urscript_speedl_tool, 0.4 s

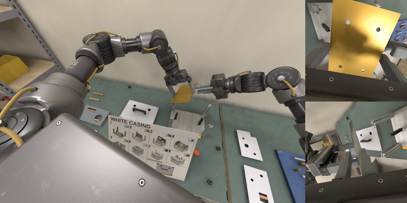R 239 423 420, -71 57 41, 49 82 -29, 20. L 165 457 431, 50 82 -29, 71 -57 -40, 109. Base. Camera 733, 0 78 63, 100 0 0

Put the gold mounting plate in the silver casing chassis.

speedl(in_tool([-0.001, 0.003, 0.051, 0.00, 0.00, 0.00]), a=5) # right
rq_move(208) # right
speedl(in_tool([0.000, 0.000, 0.000, 0.00, 0.00, 0.00]), a=5) # left
rq_move(23) # left
set_base([0.000, 0.000, 0.000])
